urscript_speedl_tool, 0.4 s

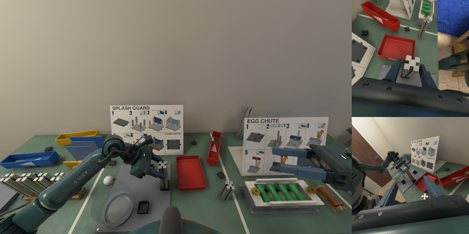R 291 283 195, -88 29 37, 44 25 86, 68. L -54 446 261, 71 71 3, 3 1 -100, 48. Base. Camera 604, 0 58 81, 100 0 0

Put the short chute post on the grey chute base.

speedl(in_tool([-0.152, 0.046, 0.104, 0.14, -0.57, -0.40]), a=5) # right
rq_move(117) # right
speedl(in_tool([0.073, 0.001, -0.127, 0.00, 0.00, 0.00]), a=5) # left
rq_move(144) # left
set_base([0.000, 0.000, 0.000])
